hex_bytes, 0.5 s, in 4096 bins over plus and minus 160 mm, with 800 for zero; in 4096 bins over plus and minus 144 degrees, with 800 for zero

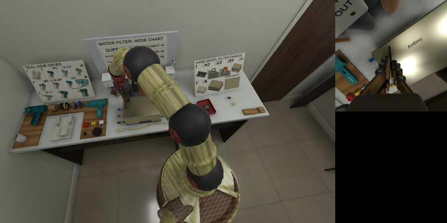R -282 837 599, -1 100 0, 92 1 -40, 4. Head -32 59. Camera 993, 0 86 51, 100 -1 0

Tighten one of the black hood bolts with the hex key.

7F98208037FC801837FFE800800
